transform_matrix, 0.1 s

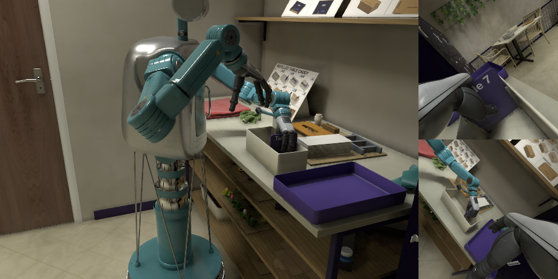R 338 -314 1123, 0 0 -100, 77 64 -1, 96, tips 15 -12 123, 21 106 124, 4 106 125. L 462 -88 889, -5 -24 -97, -40 89 -20, 1, tips 17 -38 125, 21 -54 125, 4 -54 125. Base. Camera 379 -1302 1375, -15 93 -34, 99 16 0
right matrix: -0.642 0.766 -0.003 0.338 0.766 0.642 -0.004 -0.314 -0.001 -0.005 -1.000 1.123; gripper: 0.096; thumb: 0.015 -0.012 0.123; index: 0.021 0.106 0.124; middle: 0.004 0.106 0.125
left matrix: -0.914 -0.402 -0.049 0.462 -0.380 0.893 -0.240 -0.088 0.140 -0.201 -0.970 0.889; gripper: 0.001; thumb: 0.017 -0.038 0.125; index: 0.021 -0.054 0.125; middle: 0.004 -0.054 0.125
base: 0.000 0.000 0.000

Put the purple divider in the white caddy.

left matrix: -0.914 -0.402 -0.049 0.462 -0.380 0.893 -0.240 -0.088 0.140 -0.201 -0.970 0.882; gripper: 0.000; thumb: 0.017 -0.058 0.117; index: 0.020 -0.040 0.120; middle: 0.004 -0.048 0.122
